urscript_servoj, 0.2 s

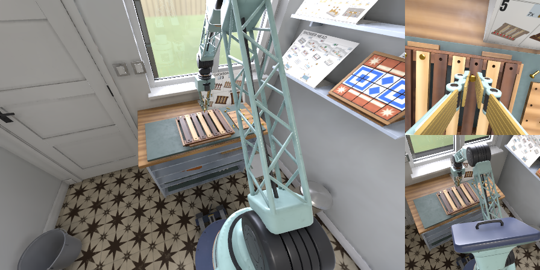R joints 7 46 90 -1 44 -6, 877 -106 120, -1 -1 -100, 0 -100 1, 14. Torso joints 160. Camera 55 185 749, 64 -21 -74, -32 -95 0
servoj([0.1202, 0.8021, 1.5777, -0.0169, 0.7668, -0.1048])
rq_move(234)
set_torso([0.160])

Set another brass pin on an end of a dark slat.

servoj([0.0695, 0.8148, 1.5484, -0.0012, 0.7791, -0.0666])
rq_move(255)
